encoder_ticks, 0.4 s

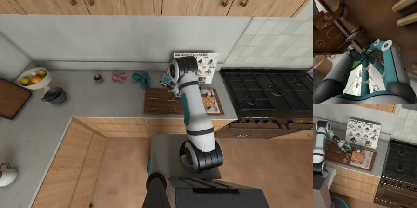R joints -13 58 90 -57 63 55, 610 -66 54, -1 -77 -63, 100 -1 0, 5, tips 0 -6 144, 33 -11 147, 7 11 143, -6 11 143, -50 -17 147. Torso joints 830. Camera 11 189 850, 51 1 -86, 1 -100 0
1900,2711,3076,1396,2770,2678,5,0,-6,144,33,-11,147,7,11,143,-6,11,143,-50,-17,147,830

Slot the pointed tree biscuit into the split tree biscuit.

1902,2691,3087,1398,2773,2670,0,0,8,136,33,-11,147,1,0,136,-1,0,136,-50,-17,147,830
